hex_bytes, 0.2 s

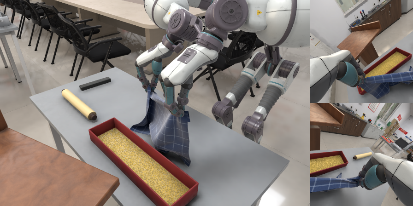R -26 429 772, 0 100 1, -97 0 26, 0, tips 20 51 153, 31 64 155, 5 61 155. L 53 355 522, 0 100 0, 82 0 57, 0, tips 19 -49 154, 29 -63 155, 5 -60 154. Base. Camera 1363, -1 55 84, 100 2 0

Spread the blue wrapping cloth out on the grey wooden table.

800800800800800800FFF800800800800800800800800800800800800800800800FFF800800800800800800800800800800800800
